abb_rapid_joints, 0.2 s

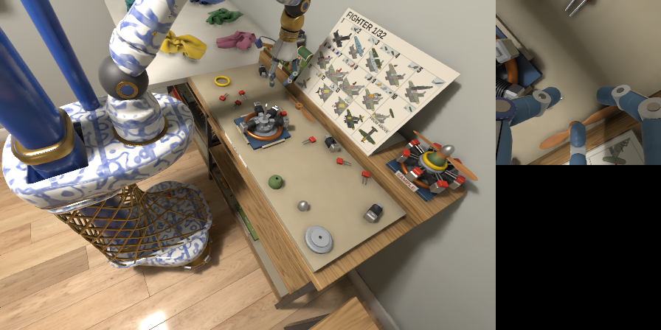R joints 4 32 8 89 -5 61 -17, 556 10 957, -4 -1 -100, 92 39 -4, 44, tips 0 -30 147, 26 15 147, -26 14 146. Torso joints 518. Base. Camera 52 -597 1451, 35 49 -80, 88 -47 10
MoveAbsJ [4.3,32.4,8.1,88.8,-5.5,61.4,-17.4], vmax, fine, tool0;
g_MoveTo 43.7;
Set_thumb [0.0,-29.8,146.7];
Set_index [26.3,15.1,146.5];
Set_middle [-25.6,14.4,146.5];
Set_torso [518.3];
Set_base [0.0,0.0,0.0];

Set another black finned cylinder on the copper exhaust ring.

MoveAbsJ [-1.4,35.1,7.7,85.1,-5.2,61.5,-8.5], vmax, fine, tool0;
g_MoveTo 43.4;
Set_thumb [0.0,-29.8,146.8];
Set_index [26.1,15.1,146.6];
Set_middle [-25.9,14.5,146.5];
Set_base [0.1,0.2,0.0];
